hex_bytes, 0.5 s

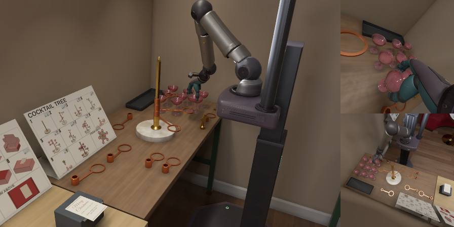R 177 631 1691, 1 100 0, -45 0 89, 65, tips 15 7 124, 24 87 125, 6 87 126, -10 42 57, -21 40 52. Base. Camera 775, 2 41 91, 100 -6 0

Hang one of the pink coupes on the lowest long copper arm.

80580455A7F780A4197A08008008008008008008008008007F480A7F77FB80C7F4800800800
